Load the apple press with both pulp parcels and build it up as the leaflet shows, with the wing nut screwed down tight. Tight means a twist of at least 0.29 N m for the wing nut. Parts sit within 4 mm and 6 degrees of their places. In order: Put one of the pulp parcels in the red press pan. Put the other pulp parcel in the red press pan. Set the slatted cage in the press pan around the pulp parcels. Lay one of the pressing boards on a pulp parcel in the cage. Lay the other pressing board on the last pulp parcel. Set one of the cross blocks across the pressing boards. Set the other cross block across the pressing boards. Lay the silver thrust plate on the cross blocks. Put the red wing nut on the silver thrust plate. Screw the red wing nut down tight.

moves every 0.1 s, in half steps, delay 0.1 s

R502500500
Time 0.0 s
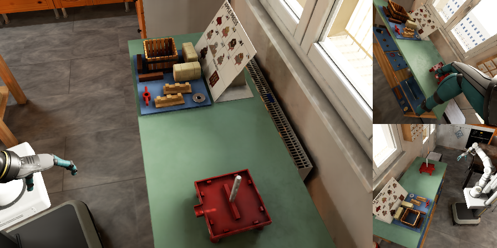C550 R420655337500600499587501550081t513490603i518589604m503590605e339634364

B503501498
B510504494
B521508488
B532512483
B541515477
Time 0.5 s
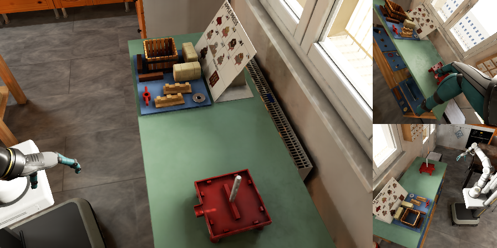C550 R423655339500600499588500548081t513490603i518589604m503590605e342634368

B549518472
B556520468
B561521466
B564522464
B566523463
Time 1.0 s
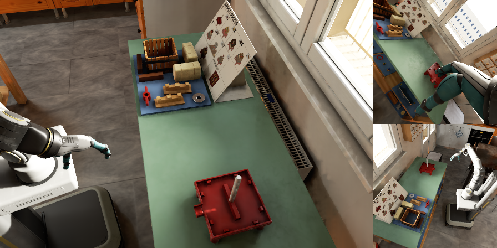C550 R440655351500600499593500538081t513490603i518589604m503590605e361634387

B565523464
B562522465
B557520467
B551518471
B543516476
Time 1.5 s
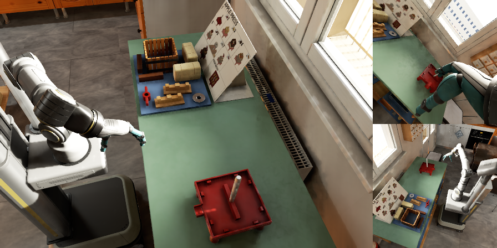C550 R461655362500600499597501526081t513490603i518589604m503590605e388634408

B534513481
B524509486
B513505493
hold
hold
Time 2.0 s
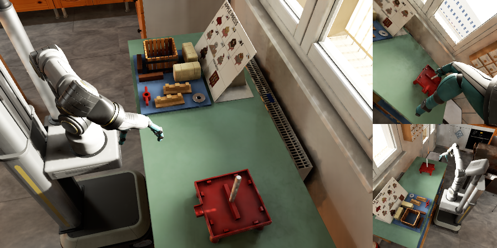C550 R470655366500600499598501521081t513490603i518589604m503590605e402634417

hold
hold
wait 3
R502492500e500492500
R502476500e500476500
R502458500e500460500
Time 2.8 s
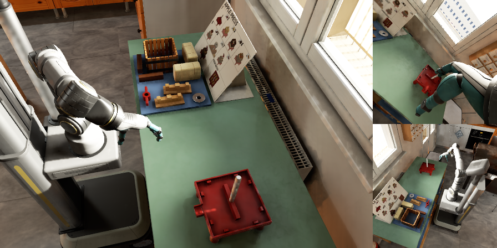C550 R469655366500600499598500521081t513490603i518589604m503590605e402634417

R502442500e502450500
R502434500e506448497
R502438500e504448498
R502448500e500448500
R502452500e498448500
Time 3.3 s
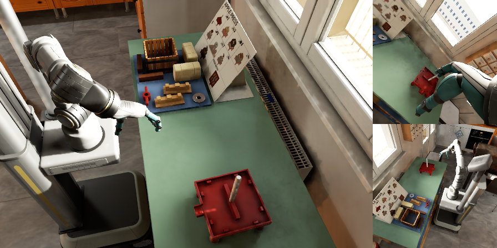C550 R469642366500600499598500521081t513490603i518589604m503590605e402622417

R502450500e500448500
R502448500e500448500
R502454500e498448502
R502466500e494452503
hold
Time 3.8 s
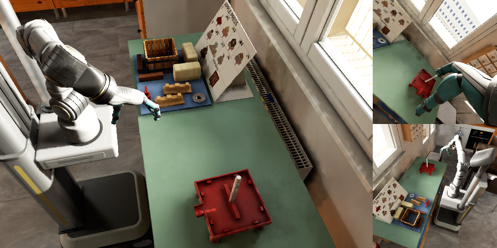C550 R469632366500600499598500521081t513490603i518589604m503590605e402613417

hold
hold
hold
E502504
E512522
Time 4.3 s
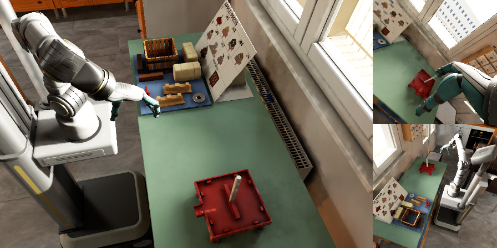C550 R469630366500600499598501521081t513490603i518589604m503590605e401609417

E525546
E535562
E532558
hold
hold
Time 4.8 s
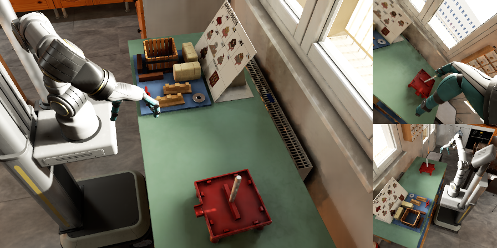C550 R469630366500600499598500521081t513490603i518589604m503590605e401609417

hold
hold
hold
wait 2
R508518535498490498500t500505501i500495501m500495500
R516534567496482496500t500510501i500490501m500489500
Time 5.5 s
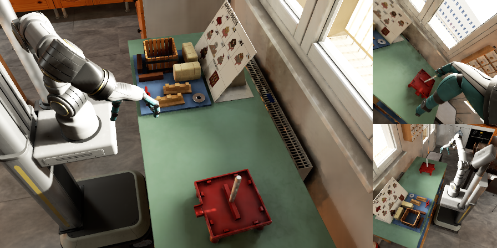C550 R469630366500600499598500521081t513490603i518589604m503589605e401609417

R520546593494474494500t500507502i500495501m500496500
R520546599494472494500t500520502i500488502m500493500
R518548599496472492500t500503500i500497500m500497500
R518550599496472492500t500498499m500496500
R518552597496472494500t500494498
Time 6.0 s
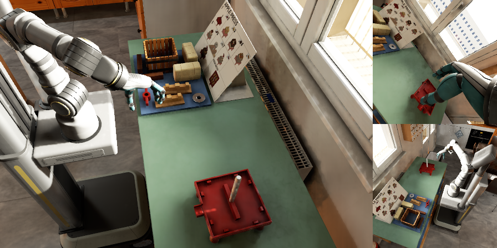C550 R473640386505600496592497539060t513505606i518576606m503579605e389610422

R518552597494472494500t501511500i500494500m500494500
R520552597494472494500t500499500i500500499m500499500
R522552600496472492500t500497500m500501500
R522552598496470492500t500494499i500504500
R522552596496470494500t500498499e490504499
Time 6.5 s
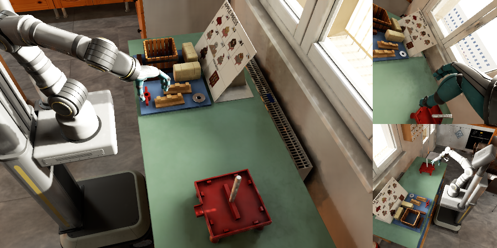C550 R477651407512599494582494557062t513502605i518577605m503577605e381612423

R520552595496472494500e494502500
R522552600496472494500
R520552599496472492500
R520554597496472492500
R520554597496472492500
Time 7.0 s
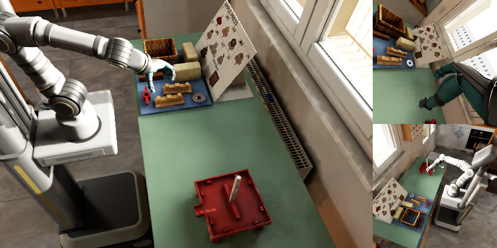C550 R481663429519598493567492574064t513501604i518578606m503578605e380613422

R522552598496472492500
R522550598494472492500
R524550598494472492500
R522550598496472492500
R520550597496472494500
